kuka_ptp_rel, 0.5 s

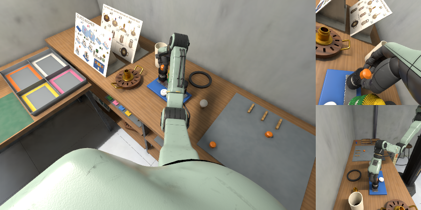R joints -37 45 74 14 -85 -21, 630 492 157, 0 0 -100, 50 87 0, 26, tips 19 34 148, 31 79 150, 8 78 149, -13 48 79. Torso joints 658. Base. Camera 84 48 767, 42 38 -82, 67 -74 0

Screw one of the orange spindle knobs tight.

PTP_REL {A1 -7.97, A2 -1.26, A3 2.31, A4 -28.89, A5 -2.51, A6 42.36}
GRIP(7.1)
SET_thumb({thumb_x 1.2, thumb_y 7.0, thumb_z -2.1})
SET_index({index_x -0.5, index_y -3.8, index_z -0.9})
SET_middle({middle_x -0.2, middle_y -3.5, middle_z -1.6})
SET_ring({ring_x 0.0, ring_y 0.1, ring_z -5.1})
